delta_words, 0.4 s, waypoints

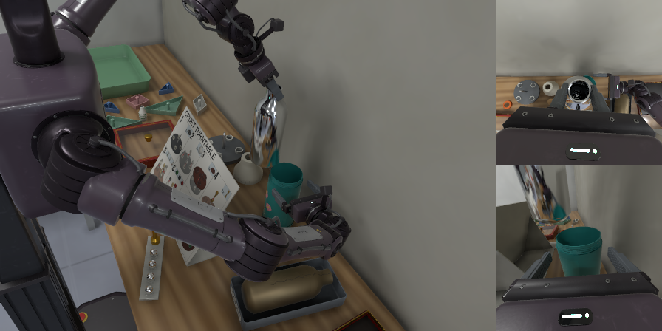R 191 739 783, -39 17 91, 92 0 39, 110. L 103 456 848, 53 82 22, 39 0 -92, 41. Base. Camera 1697, 5 64 76, 100 -8 0

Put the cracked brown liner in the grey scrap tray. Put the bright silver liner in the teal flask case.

R left 20 down 36 away 48 tipaway 0 L left 1 up 1 tipaway 0 close 10 B500500500
